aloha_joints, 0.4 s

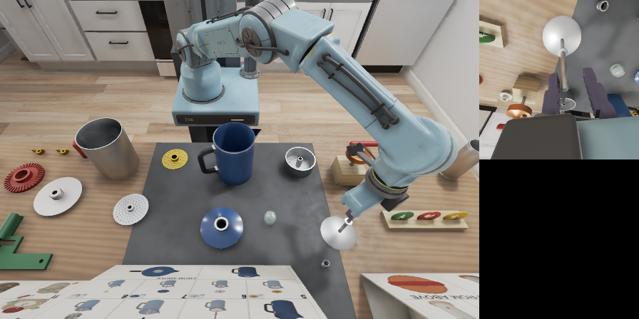R joints -32 58 12 51 -36 85 -11, 609 407 151, 1 0 -100, 48 -88 0, 30. Torso joints 530. Camera 844 136 615, -61 1 -79, 0 100 1
[-0.557, 1.009, 0.214, 0.888, -0.626, 1.491, -0.201, 0.42, 0.530]

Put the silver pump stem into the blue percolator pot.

[-0.553, 1.009, 0.216, 0.893, -0.625, 1.484, -0.207, 0.00, 0.530]
